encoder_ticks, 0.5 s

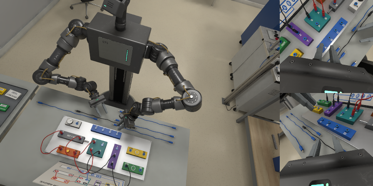R joints 53 28 -115 126 34 -53 -136, 407 17 895, 57 66 -50, 76 -65 0, 39. L joints 97 42 -123 126 -31 -26 -85, 483 156 943, 36 -43 -83, -87 -47 -13, 22. Torso joints 779. Base. Camera 885 224 1986, -56 0 -83, -24 96 16
2656,2365,739,3481,2438,1442,498,39,3157,2521,648,3482,1696,1754,1082,22,779,0,0,2048

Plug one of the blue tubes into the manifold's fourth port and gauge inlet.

2650,2355,729,3482,2432,1454,486,39,3198,2580,637,3436,1454,1879,983,22,780,0,0,2048
